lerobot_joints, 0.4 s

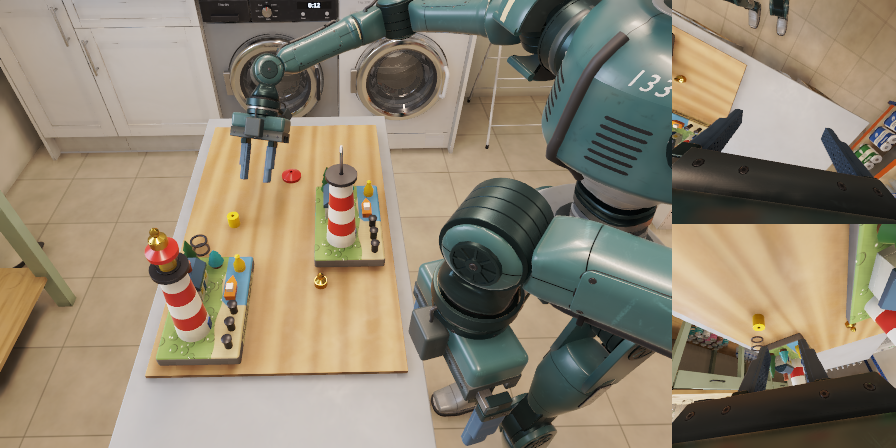R joints 59 61 -70 74 113 -57 -62, 549 -340 972, 30 54 -78, -87 50 2, 39. L joints 124 53 -117 111 -71 84 -128, 420 240 1149, 0 0 -100, 0 100 0, 110. Torso joints 504. Base. Camera 582 422 1595, -18 -67 -72, -96 27 -1
{"right_j1.pos": 59.1, "right_j2.pos": 61.1, "right_j3.pos": -70.4, "right_j4.pos": 73.9, "right_j5.pos": 112.8, "right_j6.pos": -56.8, "right_j7.pos": -62.1, "right_grip.pos": 36, "left_j1.pos": 123.9, "left_j2.pos": 52.8, "left_j3.pos": -117.3, "left_j4.pos": 111.1, "left_j5.pos": -71.4, "left_j6.pos": 83.7, "left_j7.pos": -127.5, "left_grip.pos": 100, "t1.pos": 503.5, "forward.pos": 0.0, "left.pos": 0.0, "turn_left.pos": 0.0}

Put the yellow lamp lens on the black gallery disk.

{"right_j1.pos": 58.3, "right_j2.pos": 45.7, "right_j3.pos": -68.4, "right_j4.pos": 48.9, "right_j5.pos": 113.4, "right_j6.pos": -59.0, "right_j7.pos": -74.8, "right_grip.pos": 36, "left_j1.pos": 123.9, "left_j2.pos": 52.9, "left_j3.pos": -117.3, "left_j4.pos": 111.2, "left_j5.pos": -71.4, "left_j6.pos": 83.7, "left_j7.pos": -127.5, "left_grip.pos": 100, "t1.pos": 503.6, "forward.pos": -0.1, "left.pos": -0.1, "turn_left.pos": 0.0}
